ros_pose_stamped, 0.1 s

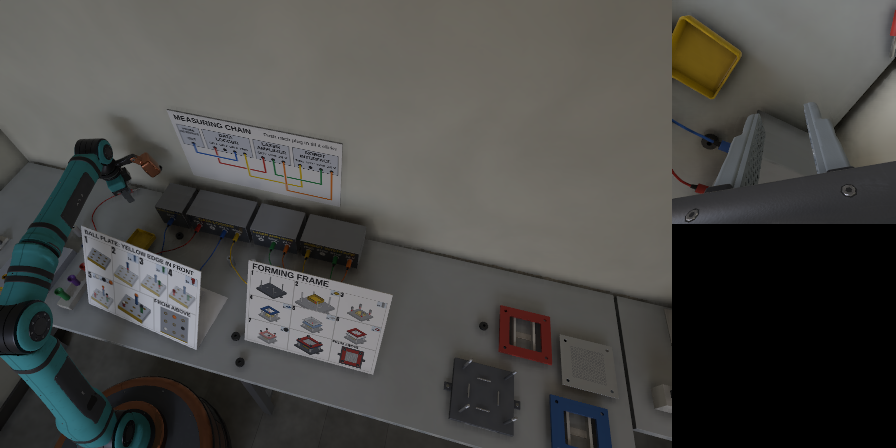R 775 -34 151, 5 -5 -100, 89 46 2, 34. Base. Camera -140 -725 1268, 57 -3 -82, -3 -100 1
pose: {position: {x: 0.7747, y: -0.0337, z: 0.1511}, orientation: {x: 0.520, y: 0.853, z: -0.008, w: 0.036}}
gripper: {position: 0.0344}
base: {forward: 0.0000, left: 0.0000, turn_left: 0.000}

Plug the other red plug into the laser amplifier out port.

pose: {position: {x: 0.8144, y: 0.0374, z: 0.1447}, orientation: {x: 0.618, y: 0.785, z: -0.013, w: 0.034}}
base: {forward: 0.0001, left: 0.0001, turn_left: 0.000}
